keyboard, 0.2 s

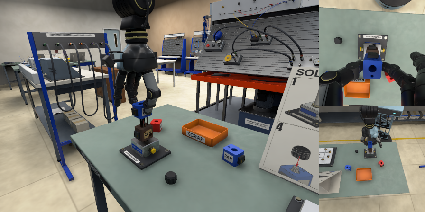R -60 167 495, 0 100 0, -66 0 75, 33, tips 0 -28 175, 30 96 176, 0 28 177, -30 94 176. Camera 1135, -1 33 95, 100 4 0

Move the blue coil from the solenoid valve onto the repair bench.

> r13 x15
